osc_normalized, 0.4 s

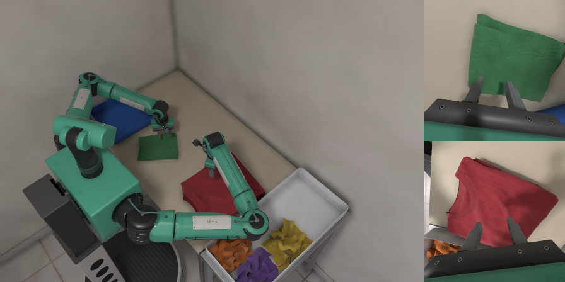R 503 -172 199, 0 0 -100, 91 42 0, 50. L 526 234 64, 0 -1 -100, -83 56 0, 44. Base. Camera -114 -799 1543, 43 44 -79, 72 -69 0

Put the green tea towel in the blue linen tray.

[0.082, -0.389, 0.050, 0.007, 0.001, -0.389, 0.09, 0.077, -0.217, -0.070, 0.012, -0.005, 0.000, 0.20, 0.000, 0.000, 0.000]
